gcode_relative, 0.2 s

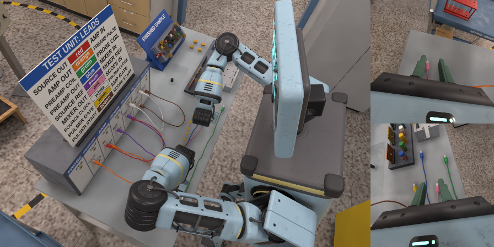R 341 -247 935, 0 -72 -69, -100 0 0, 32. L 346 248 933, 2 72 -69, 100 -2 1, 32. Base. Camera 256 506 1895, 14 -55 -82, -92 -38 10

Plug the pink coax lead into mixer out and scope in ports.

T1 G91 G1 X-0.8 Y-0.1 Z-0.9 A0.1 B-0.2 C-0.4 S31.7
T2 G91 G1 X-1.2 Y1.3 Z-0.7
